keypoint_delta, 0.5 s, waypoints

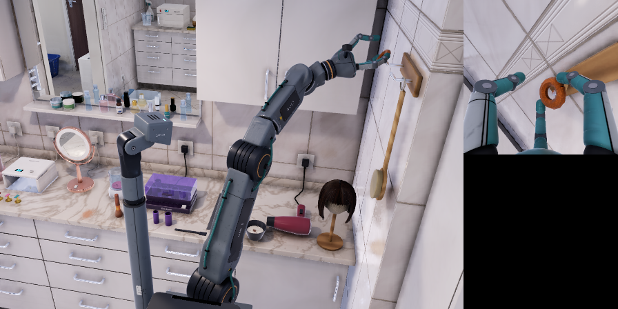R 456 347 1292, 93 -33 16, 37 88 -31, 59, tips 0 -37 147, 32 19 146, -33 19 146. Camera 1267, 1 49 87, 100 -3 0

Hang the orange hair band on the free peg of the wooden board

R527538494480480503494461502t500499500i499500500m502500500
